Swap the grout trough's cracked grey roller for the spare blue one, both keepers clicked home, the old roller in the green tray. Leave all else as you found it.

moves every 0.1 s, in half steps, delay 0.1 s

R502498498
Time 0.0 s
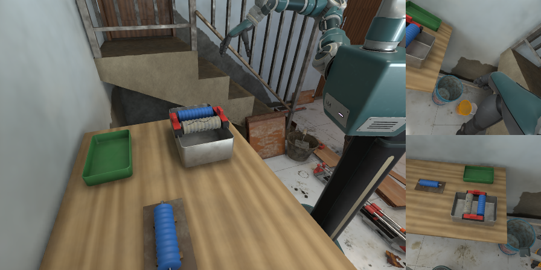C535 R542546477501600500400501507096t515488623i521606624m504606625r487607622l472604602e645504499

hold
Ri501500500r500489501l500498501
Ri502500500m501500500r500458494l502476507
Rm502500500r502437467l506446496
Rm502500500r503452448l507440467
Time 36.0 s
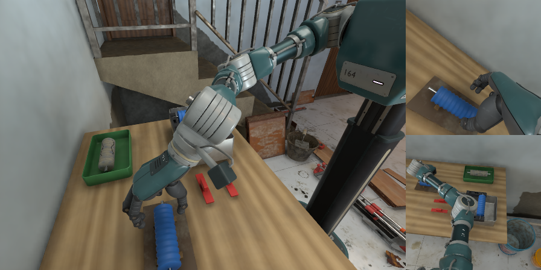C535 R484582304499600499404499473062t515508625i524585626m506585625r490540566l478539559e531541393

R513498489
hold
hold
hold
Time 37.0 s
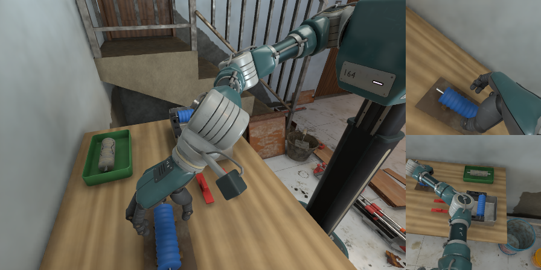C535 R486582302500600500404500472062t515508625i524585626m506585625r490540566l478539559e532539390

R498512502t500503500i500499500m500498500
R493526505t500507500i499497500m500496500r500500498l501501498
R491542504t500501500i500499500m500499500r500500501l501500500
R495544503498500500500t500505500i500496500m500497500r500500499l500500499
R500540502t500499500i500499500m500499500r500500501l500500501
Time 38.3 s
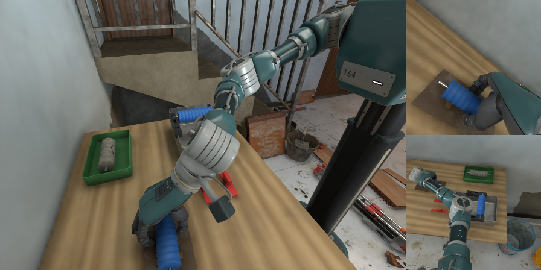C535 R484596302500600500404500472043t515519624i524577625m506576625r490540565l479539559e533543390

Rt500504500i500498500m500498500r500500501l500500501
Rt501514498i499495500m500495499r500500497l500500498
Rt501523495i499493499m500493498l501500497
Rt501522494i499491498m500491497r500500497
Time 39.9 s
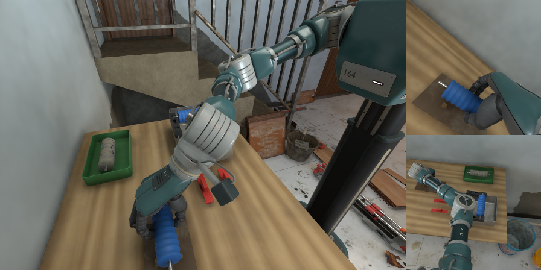C535 R485588303500600499406499466038t515521624i524574626m507574625r490542557l478542552e532541392

R510462545500460500500
R514464563500458500500
R518470580500460500500e480492604
R523474589500462500500e487492610
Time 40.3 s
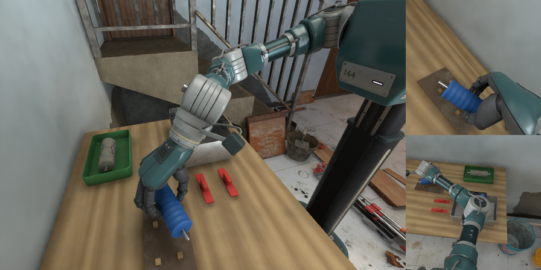C535 R487581313500600500419499442038t515521624i524574626m507574625r490542556l478542551e528539406

R522478593500462500500e495494610
R523480587500462500500e503494603
R520482583500460500500e507490594
R520482581500460500500
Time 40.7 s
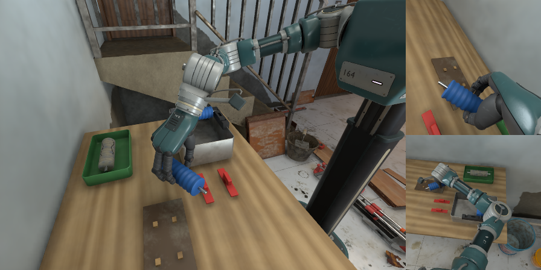C535 R491577331499600499437499423038t515521624i524574626m507574625r490542556l478542551e527538428

R520484583500460498500
R520484583500460498500
R520484583500460500500
R520484581500460500500
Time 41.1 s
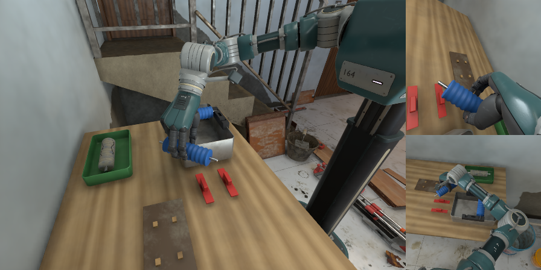C535 R495574348500600499460499408038t515521624i524574626m507574625r490542556l478542551e530536446

R520484581502460500500
R520484583502462500500
R521484587500462498500
R523486596500462498500
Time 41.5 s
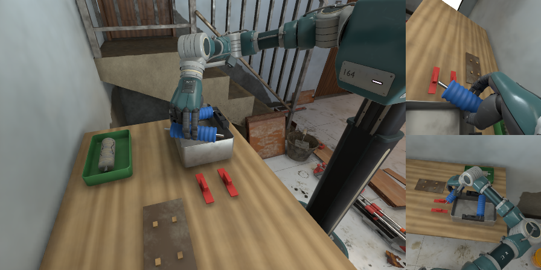C535 R500570367499600500490499401038t515521624i524574626m507574625r490542556l478542551e537533463

R522488593500462500500
R520494581500460500500e529486546
R515502559502460498500
R508508535502462498500
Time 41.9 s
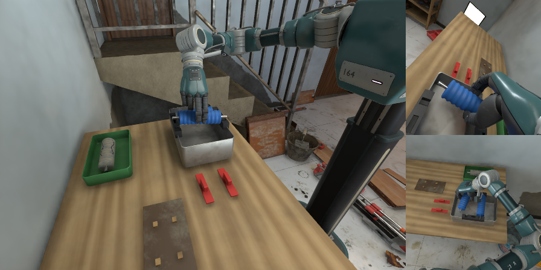C535 R503569382499600499514499401038t515521624i524574626m507574625r490542556l478542551e543532471

R507512516502472498500
R505506505500486498500
R504500501500496500500
hold
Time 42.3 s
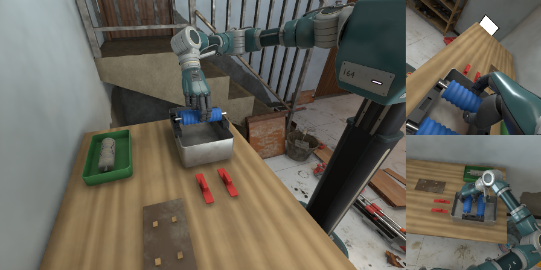C535 R504571385500600499530499404038t515521624i524574626m507574625r490542556l478542551e543532471

hold
R498506498503500497500
R497516497503500495500
R498522498
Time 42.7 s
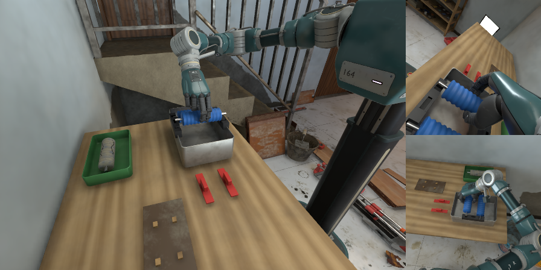C535 R504572386501600500530500405038t515521624i524574626m507574625r490542556l478542551e543532471

R502522498
R502520500
R502520500
R502518498
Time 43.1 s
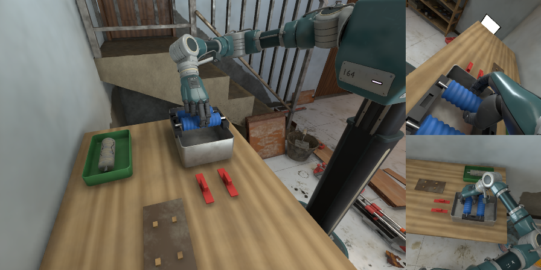C535 R503577386502600501530500405038t515521624i524574626m507574625r490542556l478542551e542534470

R502516498
hold
R502502498
hold
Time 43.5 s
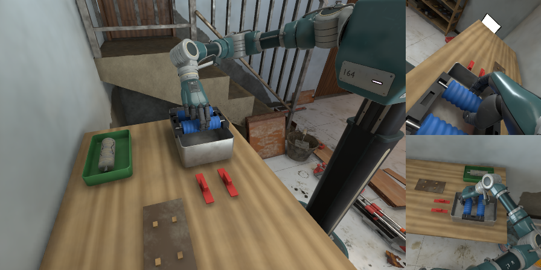C535 R503579385502600501530500405038t515521624i524574626m507574625r490542556l478542551e543535470

hold
R502502498t501511498i500494499m499494499
Rt501500500i500499500m500499500
Rt500499500i500501500m500501500
Rt500499500i500502500m500502500
Rt500499500i500502500m500502500
Rt500498500i500503500m500503500
Rt500494500i500505500m500505500r500500503l500499503
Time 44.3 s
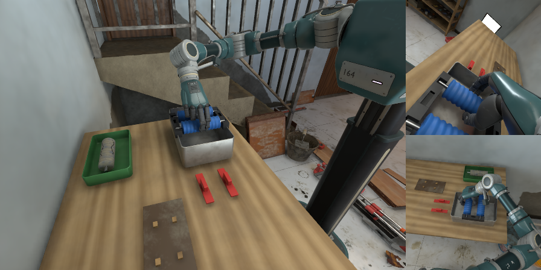C535 R503580385502600501530500405043t515519625i524577626m506577625r490542556l478542551e543535470

Ri500503500m500504500r500499504
Rm500501500r501497504l501498506
Rt500499500r500499505
Rr500500504l500500503
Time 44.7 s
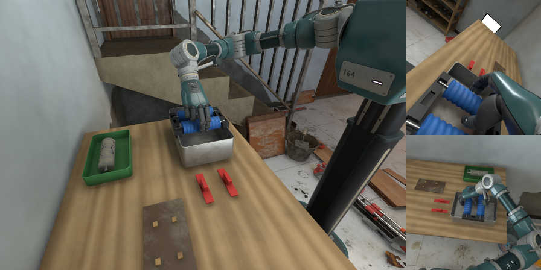C535 R503580385502600501530500405052t515513625i524581626m506581625r490540561l478539556e543535470

Rr500501503l500500502
Rr500500502
Rr500500502l501500501
Rl501500501
R502496498r500500501
R504480499
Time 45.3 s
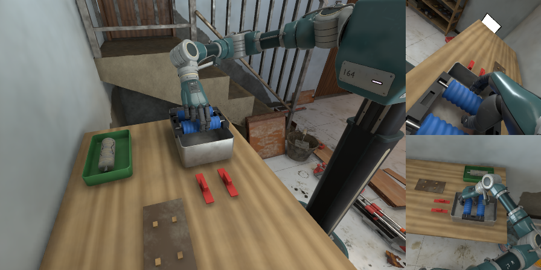C535 R503580385502600501530500405052t515513625i524581626m506580625r490541566l479539559e543535470

R504462499
R502448498
R502448498500502500500t500503500i500497500m500497500
R503458497500512500500t500508500i500491500m500491500
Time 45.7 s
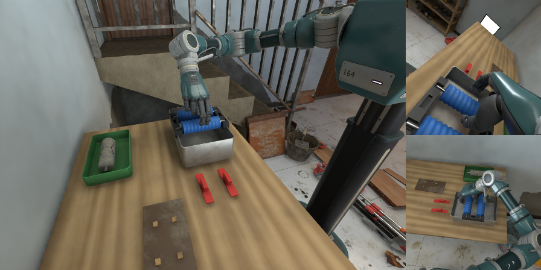C535 R503572386502600501530500404052t515513625i524580626m506580625r490540566l479539559e542533470

R503474495500524500500t500502500i500498500m500499500
R503486488500532500500t500509499i499495499m500496499r500500499l500500499
R504492481500536500500t500503500i500495500m500495500r500499500l500499500e507488514
R504496472500538500500t500504500m500495500l500500501
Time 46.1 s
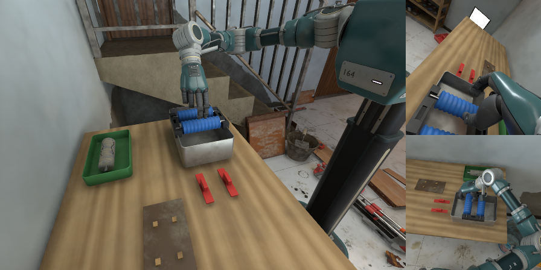C535 R503567384502600500513500401038t515521624i523574625m506574625r490540565l479539559e543531472

R505500462500538500500i500499500m500499500r500500501l500500501
R507506452500538500500t500511498i499495499m500496499r500501499l500501499
R507512444502538500500t499502500i500499500m500499500r500501500l501500500
R507514436500540502500t500503500i500497500m500498500
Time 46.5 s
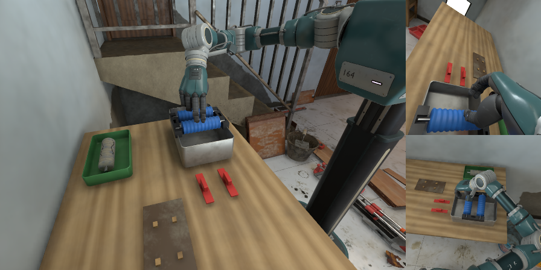C535 R504568376503600500486500401026t515527624i523568625m506569625r490540565l479539559e543530471

R508516430500538502500t500496500i500501500m500501500r500500501
R509518434500536500500t500498500i500501500
R508518438500536500500
R508518440500536502500
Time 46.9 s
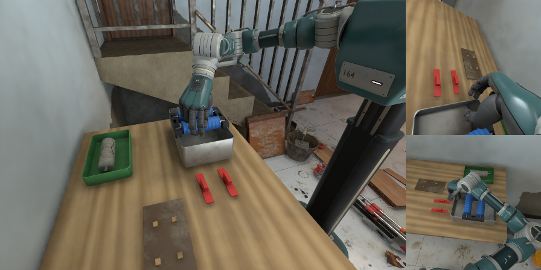C535 R504571363502600500461501408029t515525624i523569625m506570625r490540566l479539560e538532464

R508518438500536502500
R506520438502538500500
R506524438502538500500
R507524444500538500500
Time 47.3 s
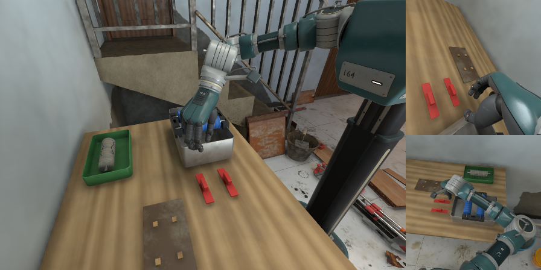C535 R505575351501600500439501421030t515525624i523569625m506570625r490540566l479539560e533536454

R507526450500538500500
R506524458500540502500
R506524464502540502500e492518445
R504524472502540502500
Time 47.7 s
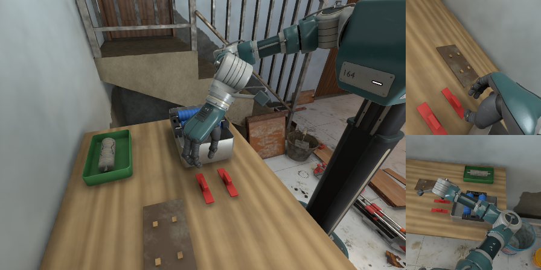C535 R505581342501600499420500440030t515525624i523569625m506570625r490540566l479539560e530542441

R503524478502538500500
R506526485500536500500
R504522491500532500500
R503514497500520500500
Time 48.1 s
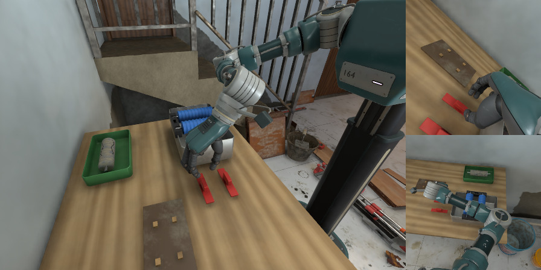C535 R506586338500600500407500463030t515525624i523569625m506570625r490540566l479539560e530545431

R502504498
hold
hold
R502518500502500502500t500502500i500499500
R500536500t500506499i500497499m500498499r500500498l500500498
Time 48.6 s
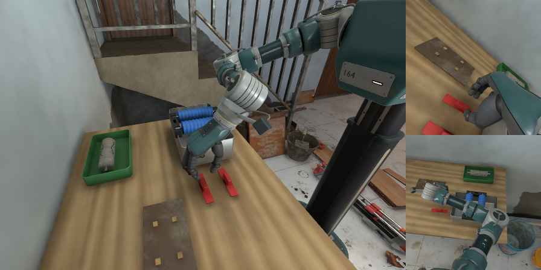C535 R506587338501600499405500468030t515525624i523569625m506570625r490540566l479539560e530547429

R500546500t500500501i500499500m500501500r500500499l499500500
R500542500t500503500i500498500m500498500l500500499
R502536500t500500501i500500501m500500501r500500501l500500501e506510501
R502528500t500505500i500496500m500496501
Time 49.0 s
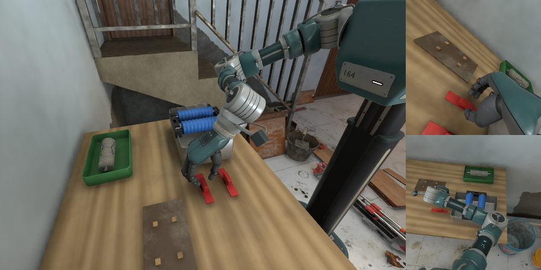C535 R505594338500600500405500468026t515527624i523567625m506569625r490540565l479539559e532551429

R502514498i500495500m500496501
R502506498m500495500
R502500498502500500500t500503499m500498499
Rt501508498i500497499m500497498r500500498l500500498
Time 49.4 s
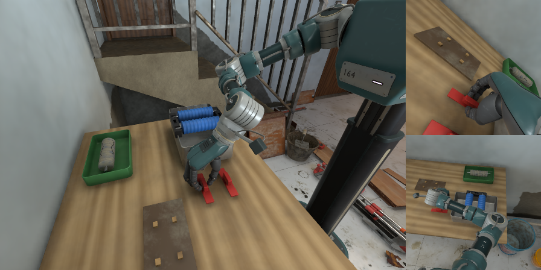C535 R505598338500600500405500468017t515532624i523562625m506564626r490540566l479539560e532552430

Rt500504500i500495500m500495500r499500500l501500500
Rm500497501r500500501
Rt500497501i500501500m500501501r500500501l500500501
Rt500505498i500499499m500500499l500500499
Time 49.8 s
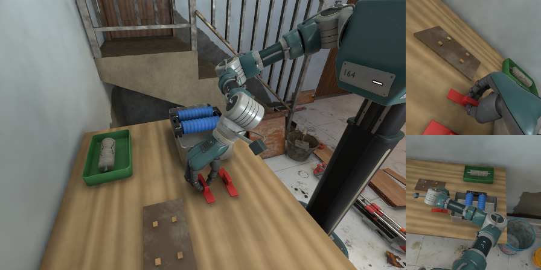C535 R505598338500600501405500468010t515535624i524559626m506561625r490540566l479539559e532551429

Rt501511496i499497498m500497498r500500497l500500497
Rt501515495i499492497m499493497
Rt501512497i499491498r500500497l501500497
Rr500500497
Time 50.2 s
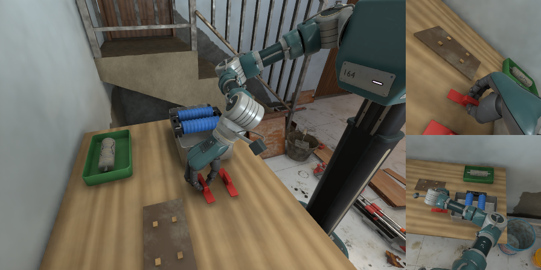C535 R505599338500600501405500468008t515537623i524559625m506561625r490540564l479539557e532552429

Rt501512496m500494498r500500497l501501498
Ri498493497r500500497l500501498
Rr500500497l500500498
R502490498l500500498
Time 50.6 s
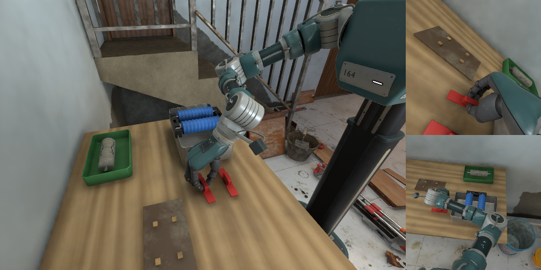C535 R505598338500600501405500468007t515537624i524558625m506560625r490540560l479540554e532551429

R502472498t502513496i499493498r500501498l500501498
R502448498
R502426500
R498410508r499501499l500501499e483458504
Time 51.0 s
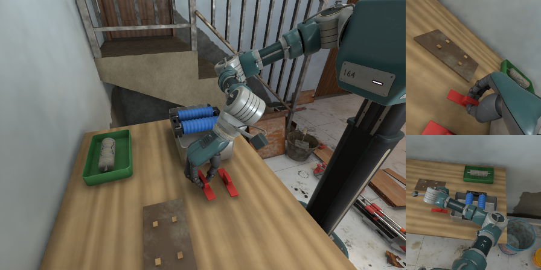C535 R505594338500600501405500468007t515537624i524559625m506560625r490541558l479541552e531550429

R494400519e481450512
R483406537500502500500e485450529
R473418555r500501499
R465438574
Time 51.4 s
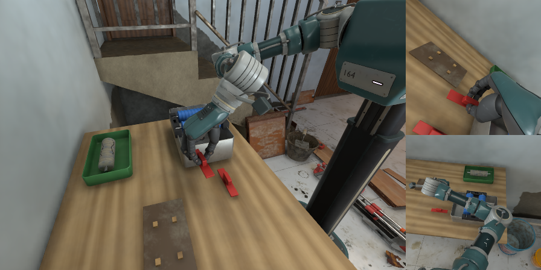C535 R503575342499600501405500469007t515537624i524558625m506560625r490542557l478542551e528541432

R459458587
R456476593
R454486594
R454490594e530484583
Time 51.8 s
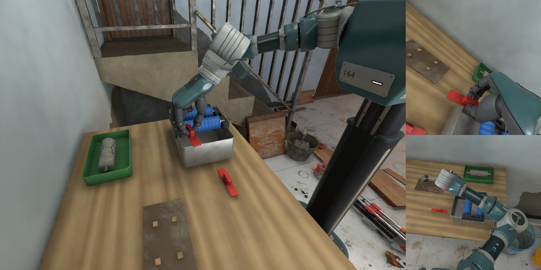C535 R495566359500600500405500469007t515537624i524558625m506560625r490542556l478542551e530536447

R453492596e535482582
R457496591e536482576
R463502582
R472506561
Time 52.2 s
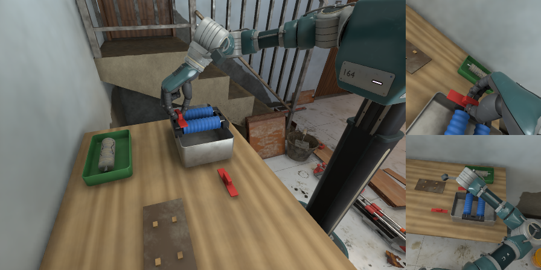C535 R486564378500600501405500469007t515537624i524558625m506560625r490542556l478542551e537532463

R481512539500502502500
R491514521
hold
hold
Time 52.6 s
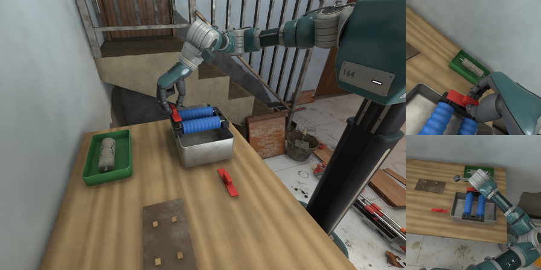C535 R481567388500600500405500470007t515537624i524558625m506560625r490542556l478542551e541532469

hold
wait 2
R503512503498510502500
R503524505495520503500
R505528505496516501500
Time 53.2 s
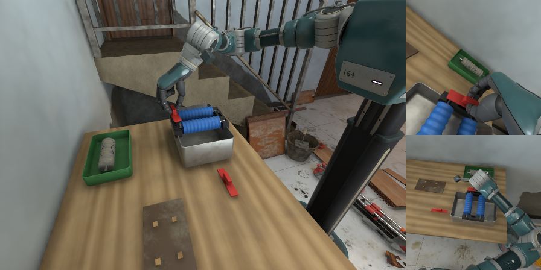C535 R481568388499600500404499472007t515537624i524558625m506560625r490542556l478542551e542532469

R504518501
R502514500
R502512498
R502510498
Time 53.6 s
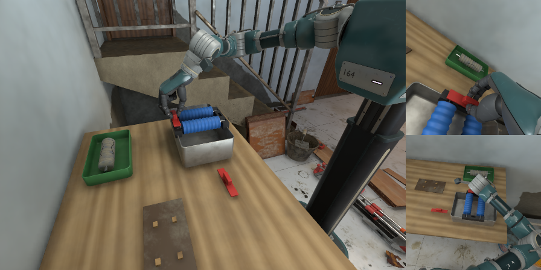C535 R481572389498600498402498479007t515537624i524558625m506560625r490542556l478542551e543534470

R502510498
R502510498
R502510498
hold
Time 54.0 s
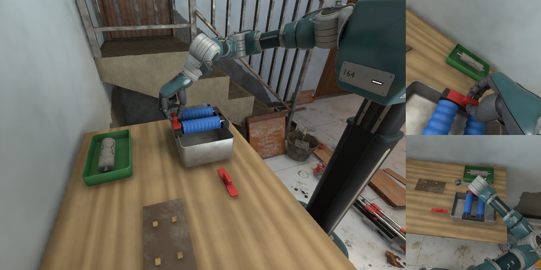C535 R481574389498600498402498479007t515537624i524558625m506560625r490542556l478542551e543535470

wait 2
R502502498t501506498i499496499m500498499
R502498498t500501500i500501500m500500501
Rt500499500m500501500
Rt500499500i500502500m500502500
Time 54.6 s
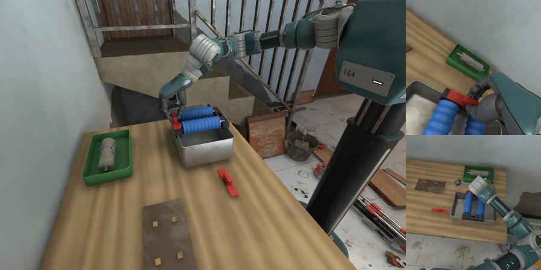C535 R481575389498600498402498479009t515536624i524559626m506561625r490542556l478542551e543535470

Rt500498500i500502500m500503500
Rt500498500i500503500m500503500
Rt500493500i500506500m500506500r500500503l500498502
Rm500504500r500499504l501497503
